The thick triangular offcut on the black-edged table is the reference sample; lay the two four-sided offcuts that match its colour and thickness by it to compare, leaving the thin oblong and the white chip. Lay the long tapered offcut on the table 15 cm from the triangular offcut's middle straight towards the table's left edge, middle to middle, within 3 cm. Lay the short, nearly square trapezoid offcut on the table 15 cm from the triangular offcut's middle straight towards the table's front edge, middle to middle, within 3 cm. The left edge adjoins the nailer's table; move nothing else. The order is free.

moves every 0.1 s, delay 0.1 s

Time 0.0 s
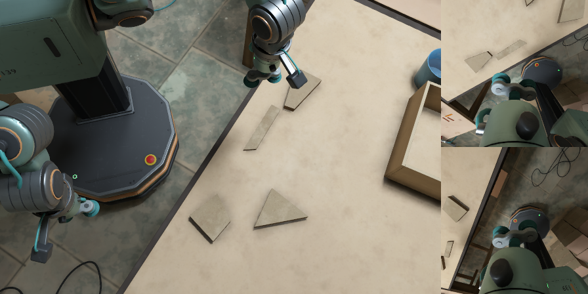C569 R434672285500600500403500477040e370605315 L524662351500600501403500476040e453579365

hold
L503502503500498500500
L508505507500496500500
L514508511500493500500
L518510515500491500500
L521513517500489500500
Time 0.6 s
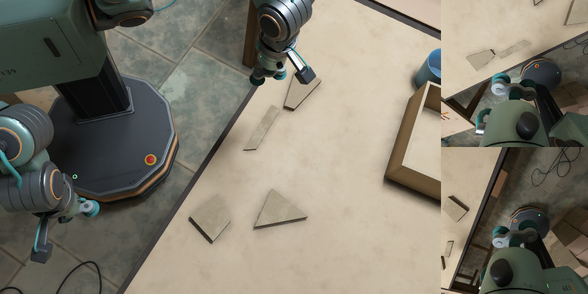C569 R434672285500600500403500477040e370605315 L528664355500600501405500469040e457579365

L523515519500488500500
L524517520500487500500
L526519520500486499500
L527522521501485499500
L526524521501485500500
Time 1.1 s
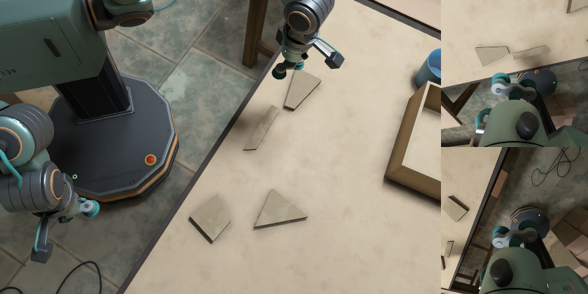C569 R434672285500600500403500477040e370605315 L541673365499600500415500447040e472581366

L524526520500485500500
L522527519500485499500
L519529517500485499500
L516529513500486499500
L512529509500488499500
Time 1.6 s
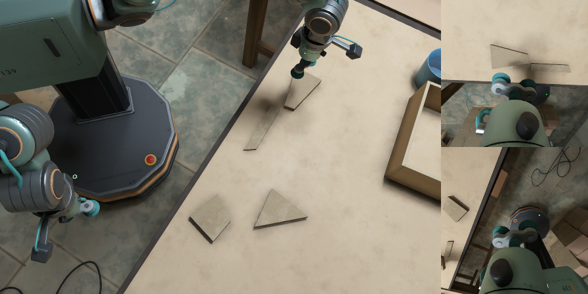C569 R434672285500600500403500477040e370605315 L553687375499600500432500427040e490587368

L508527506500489499500
L505524504500491500500
L502520502500493500500
L500513501500495499500
hold
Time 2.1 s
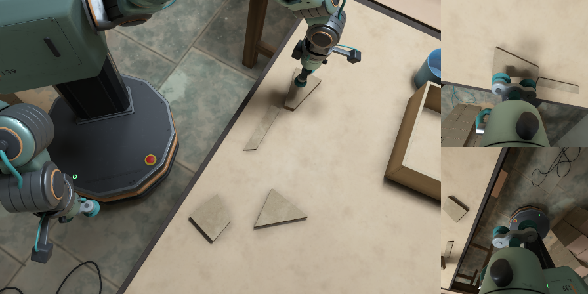C569 R434672285500600500403500477040e370605315 L557702378499600500448500415040e501594369

hold
L500499500500500500500
hold
L500501500
L501505501
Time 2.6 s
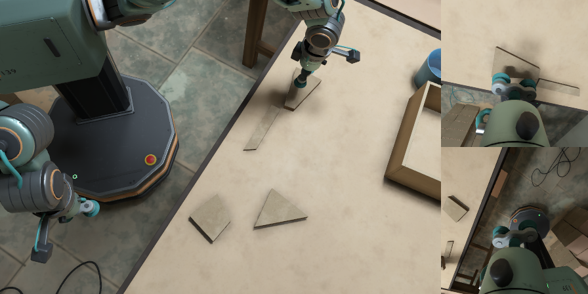C569 R434672285500600500403500477040e370605315 L557702378500600500449500414040e502595369

L502510501
L502514501
L502517502
L502518501
L501517501
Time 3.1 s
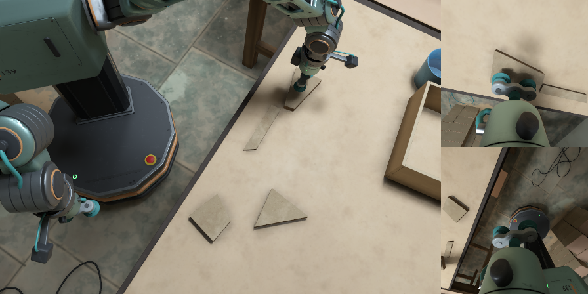C569 R434672285500600500403500477040e370605315 L558709379499600500449500414040e506598369

L500514501
L500511501
L500506500
hold
hold
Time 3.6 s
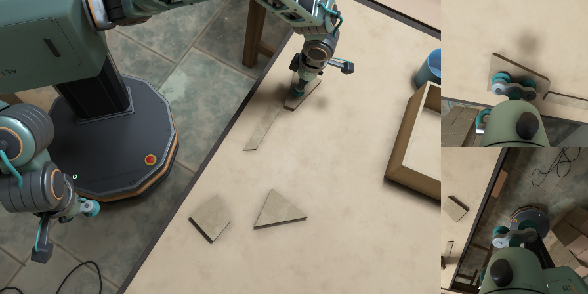C569 R434672285500600500403500477040e370605315 L558715379500600500449500414040e510602368

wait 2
L500500500500500500460
L500502500
L499504501
L499504500
L500504500
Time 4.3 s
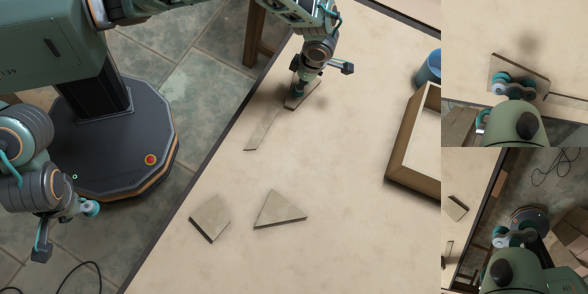C569 R434672285500600500403500477040e370605315 L558716379500600500449500414000e510603368

L500504500
L500503500
L500502500
L500503500
L500505500
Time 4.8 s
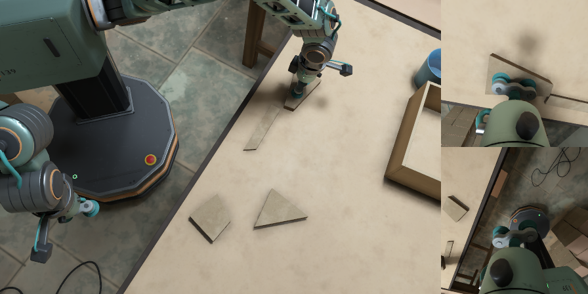C569 R434672285500600500403500477040e370605315 L558718379500600500449500414000e511604368

L500500500
hold
hold
hold
hold
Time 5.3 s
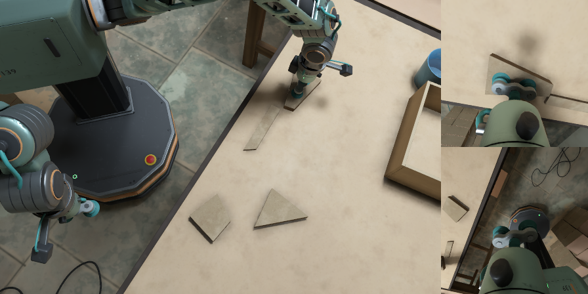C569 R434672285500600501403500477040e370605315 L558718379500600500449500414000e511604368

hold
L501495500
L501489500
L500484499
L499481497
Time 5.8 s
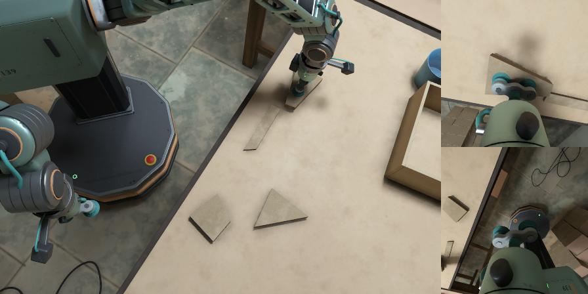C569 R434672285500600500403500477040e370605315 L558715379500600500449500414000e510603368

L499480494
L500480490
L500480484
L499483479
L499486474
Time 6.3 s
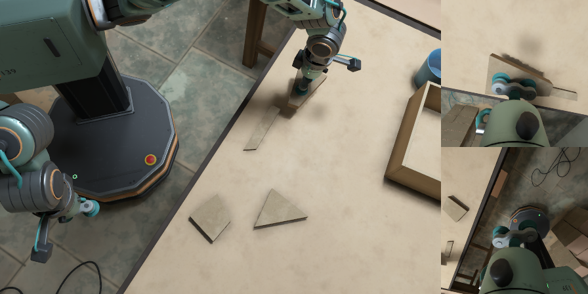C569 R434672285500600500403500477040e370605315 L558704373500600501449500414000e503597368

L500489471
L500493469
L500495468
L500497466
L499499466
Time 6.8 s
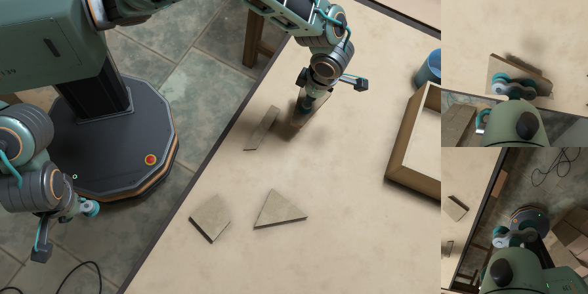C569 R434672285500600500403500477040e370605315 L558700356500600501449500414000e499595363

L499501467
L500503467
L500505468
L500507470
L500509472
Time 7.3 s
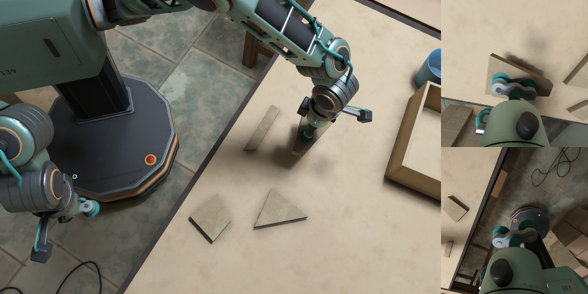C569 R434672285500600500403500477040e370605315 L557701338500600501449500414000e498599358

L500512474
L500515480
L500518485
L500519491
L500519496
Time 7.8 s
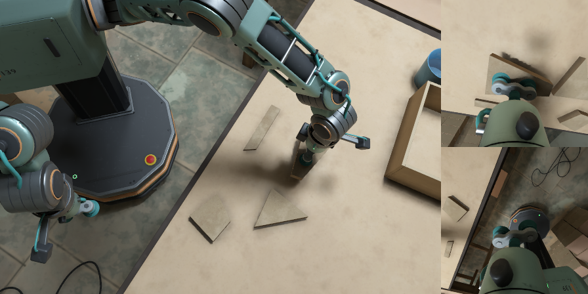C569 R434672285500600500403500477040e370605315 L557709327499600501449500414000e501606352

L500516498
L500512499
L500507500
hold
hold
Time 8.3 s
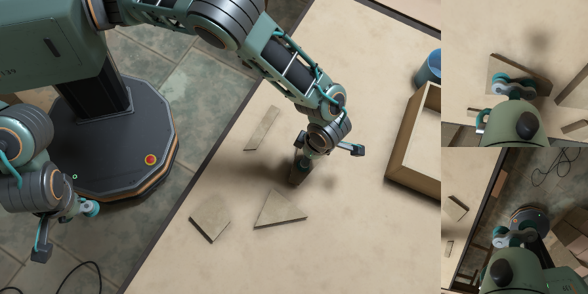C569 R434672285500600500403500477040e370605315 L557716326500600500449500414000e503610350

hold
hold
L500502500
L500504500
L500504500
L500503500
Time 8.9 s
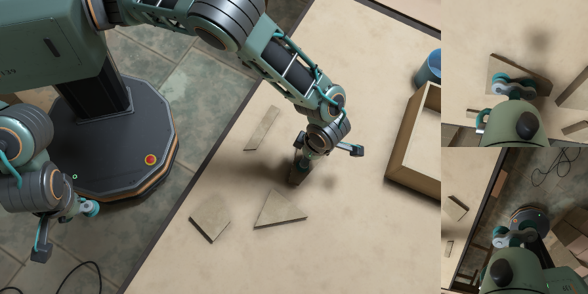C569 R434672285500600500403500477040e370605315 L557717326500600500449500414000e504611349

L500503501
L500503501
L500500500
hold
hold
